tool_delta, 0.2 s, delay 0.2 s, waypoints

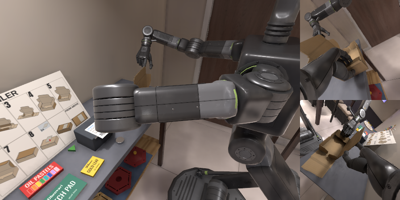R -22 396 964, 0 100 0, -26 0 -96, 3, tips 54 74 96, 27 143 97, 5 40 64, -10 37 59, -24 37 54. L 1 510 680, 12 93 36, -28 38 -88, 27, tips 15 -28 124, 21 -70 125, 4 -71 125, -13 -71 122, -27 -69 109. Base. Camera 1364, 1 55 84, 100 -1 0

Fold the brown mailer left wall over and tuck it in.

R499500500500500502499t500500500i500501499m500500500r500499500l500499500 L499498502499500500483t500495499i500503499m500502499r500505500l500501500 B500500500
